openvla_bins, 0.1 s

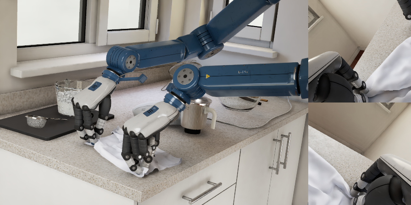R -199 113 1584, -7 96 26, -73 13 -67, 0, tips 21 55 178, 34 71 178, 9 72 179, -15 61 80, -31 59 72. L -40 178 1377, -7 97 25, 92 -3 38, 0, tips 21 -55 178, 34 -71 178, 9 -73 179, -14 -61 79, -31 -60 72. Camera 532, 8 -97 -24

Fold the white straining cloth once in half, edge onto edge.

128 128 128 128 128 128 0 128 128 128 128 128 128 128 128 128 128 128 128 128 128 128 128 128 128 128 128 128 0 128 128 128 128 128 128 128 128 128 128 128 128 128 128 128
